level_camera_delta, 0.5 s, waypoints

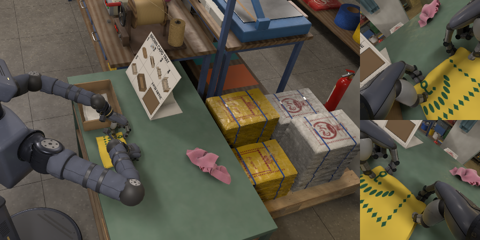R -93 1413 1097, -14 98 13, 79 3 61, 31, tips 15 24 124, 23 70 125, 7 69 125, -10 40 66, -21 39 59. L -148 1413 1232, 0 98 -18, -98 -3 -18, 31, tips 15 -24 124, 24 -70 125, 6 -70 125, -10 -41 66, -21 -39 60. Base. Camera 2270, 8 72 69, 99 -11 0

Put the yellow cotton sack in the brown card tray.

R493503494500500500487t500506500i500492500m500493500r500500500l500500500 L492502499500500500486t500492500i500506500m500508500r500500500l500499499 B500500500
